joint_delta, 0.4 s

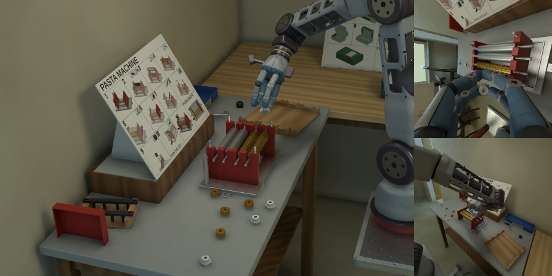R joints 29 6 114 48 81 43, 741 -23 190, 18 73 -66, 10 -68 -73, 0, tips 18 -5 145, 18 4 146, -18 16 146, -18 -14 146. Torso joints 209. Base. Camera 256 1614 976, 33 -82 -46, -94 -35 -5

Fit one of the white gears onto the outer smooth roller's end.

R539590454553517603500t500520488i500470480m500470484r500529484 B500500500
